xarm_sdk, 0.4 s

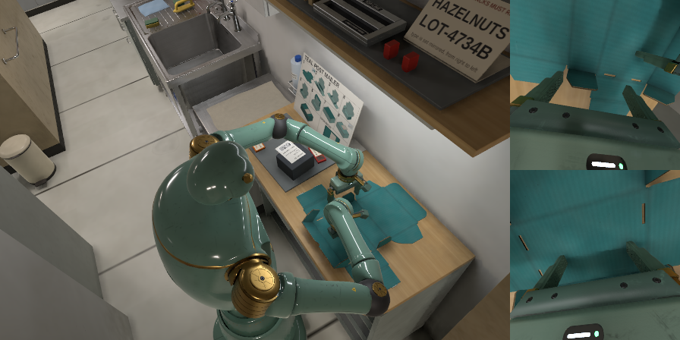R 409 -43 16, 13 1 -99, 11 -99 0, 109. L 482 89 58, -9 -5 -99, -99 -12 10, 110. Base. Camera 71 -570 1212, 10 63 -77, 93 -34 -16
right.set_servo_cartesian([408.8, -43.3, 15.7, 179.9, -7.4, 6.2])
right.set_gripper_position(843)
left.set_servo_cartesian([482.0, 89.3, 57.8, 174.4, -2.0, -83.1])
left.set_gripper_position(850)
base.move(0.0, 0.0, 0.0)

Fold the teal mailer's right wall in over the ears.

right.set_servo_cartesian([408.1, -43.4, 4.4, 179.4, -7.3, 6.8])
right.set_gripper_position(846)
left.set_servo_cartesian([483.9, 89.5, 55.1, 174.8, -2.0, -83.2])
